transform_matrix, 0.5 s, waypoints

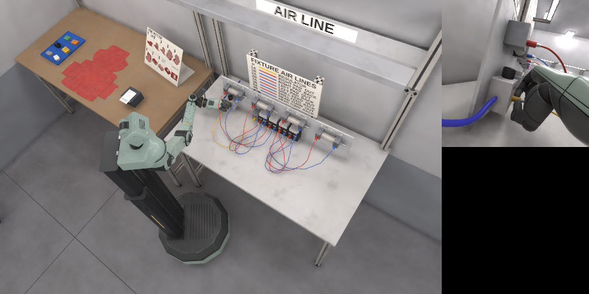R 420 589 48, 72 3 -70, 62 -49 62, 0, tips 17 44 126, 24 69 130, 8 54 76, -13 52 68. Base. Camera 609 -826 1925, -12 50 -86, 99 -2 -15
matrix: 0.324 0.617 0.718 0.420 0.872 -0.489 0.028 0.589 0.368 0.616 -0.696 0.048; gripper: 0.000; thumb: 0.017 0.044 0.126; index: 0.024 0.069 0.130; middle: 0.008 0.054 0.076; ring: -0.013 0.052 0.068
base: 0.000 0.000 0.000

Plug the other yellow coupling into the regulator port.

matrix: 0.321 0.626 0.711 0.417 0.877 -0.480 0.026 0.585 0.357 0.615 -0.703 0.046; thumb: 0.026 0.065 0.115; index: 0.029 0.046 0.116
